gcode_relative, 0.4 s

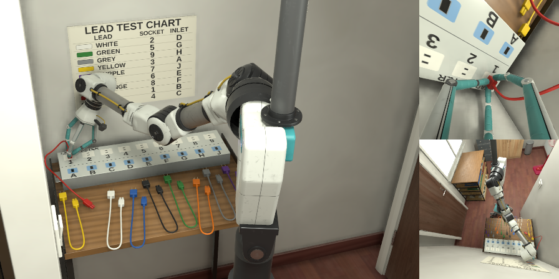R 618 -637 887, 42 13 -90, 85 29 44, 14, tips 0 -6 194, 17 7 198, -14 5 198. Base. Camera 132 1085 2116, 0 -83 -56, -100 -2 3

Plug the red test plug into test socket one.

G91 G1 X0.0 Y0.0 Z0.0 A0.0 B0.0 C0.0 S18.3
M100 (thumb) 0.0 -9.4 2.8
M100 (index) 30.7 11.6 12.2
M100 (middle) -30.1 11.0 12.3
